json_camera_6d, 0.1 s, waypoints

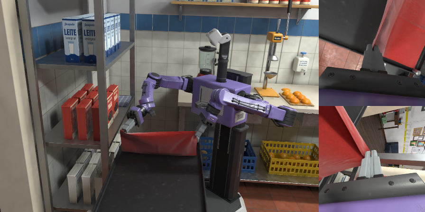R -168 115 1459, -48 61 -63, -16 -77 -62, 2. L 187 133 1424, -48 84 26, -13 -36 92, 2. Camera 1651, 3 -94 -35
{"right": {"position": [-0.168, 0.115, 1.459], "rotation": [0.862, 0.196, -0.467, -0.162, -0.767, -0.621], "gripper": 0.002}, "left": {"position": [0.187, 0.133, 1.424], "rotation": [-0.869, -0.409, -0.280, -0.127, -0.362, 0.924], "gripper": 0.002}}

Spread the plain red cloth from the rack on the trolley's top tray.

{"right": {"position": [-0.169, 0.166, 1.435], "rotation": [0.866, 0.193, -0.461, -0.150, -0.780, -0.608], "gripper": 0.004}, "left": {"position": [0.185, 0.197, 1.394], "rotation": [-0.890, -0.364, -0.276, -0.142, -0.353, 0.925], "gripper": 0.004}}
